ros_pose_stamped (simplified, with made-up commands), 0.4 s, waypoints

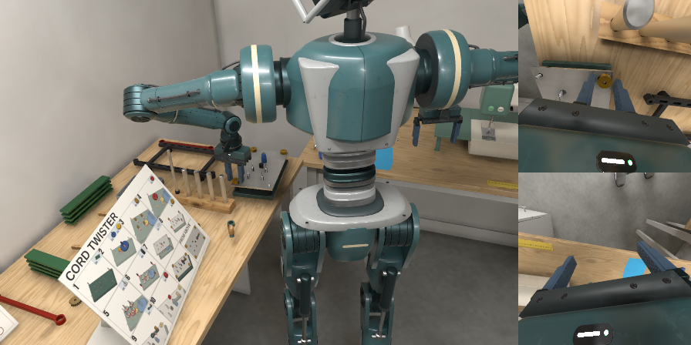R 273 -332 166, 0 0 -100, 0 100 0, 110. L 290 312 70, 0 0 -100, 46 89 0, 33. Base. Camera -903 210 869, 84 2 -55, -3 -100 -7
right_pose: {position: {x: 0.2733, y: -0.3321, z: 0.1659}, orientation: {x: 0.000, y: 1.000, z: 0.000, w: 0.001}}
right_gripper: {position: 0.1100}
left_pose: {position: {x: 0.2901, y: 0.3123, z: 0.0697}, orientation: {x: 0.235, y: 0.972, z: 0.000, w: 0.001}}
left_gripper: {position: 0.0328}
base: {forward: 0.0000, left: 0.0000, turn_left: 0.000}

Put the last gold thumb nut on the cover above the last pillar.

left_pose: {position: {x: 0.2789, y: 0.3286, z: 0.1474}, orientation: {x: 0.150, y: 0.988, z: 0.005, w: -0.043}}
base: {forward: 0.0001, left: 0.0000, turn_left: 0.000}
